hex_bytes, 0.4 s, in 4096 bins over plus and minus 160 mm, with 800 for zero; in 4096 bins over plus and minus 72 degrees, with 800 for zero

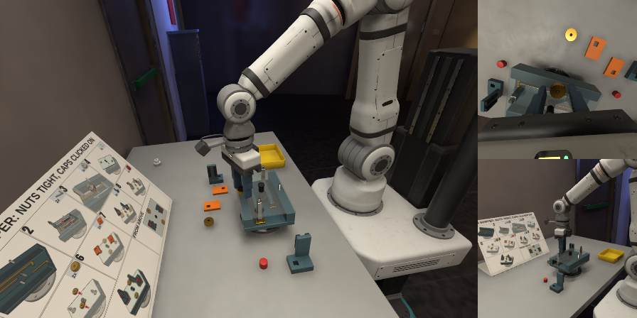R -13 362 461, 1 100 0, -51 1 86, 39. Base. Camera 474, -3 51 86, 100 6 0

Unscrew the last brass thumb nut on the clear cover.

800800800800800800FF5800800800
